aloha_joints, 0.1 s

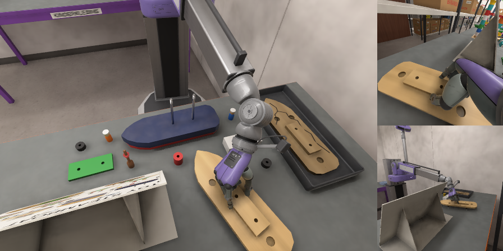R joints -11 78 313 -40 -49 106, 959 87 48, 44 20 -88, 41 -91 -1, 21, tips 16 18 122, 15 77 123, 7 32 74, -8 28 68, -16 31 58. Torso joints 709. Base. Camera 1102 -79 574, -61 11 -79, 17 99 1
[-0.184, 1.354, 0.313, -0.707, -0.855, 1.847, 0.22, 0.016, 0.018, 0.122, 0.015, 0.077, 0.123, 0.007, 0.032, 0.074, -0.008, 0.028, 0.068, -0.016, 0.031, 0.058, 0.709, 0.000, 0.000, 0.000]

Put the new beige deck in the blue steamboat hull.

[-0.170, 1.390, 0.286, -0.667, -0.833, 1.748, 0.07, 0.018, 0.048, 0.112, 0.019, 0.047, 0.117, 0.007, 0.032, 0.072, -0.008, 0.029, 0.065, -0.016, 0.031, 0.057, 0.709, 0.000, 0.000, 0.000]
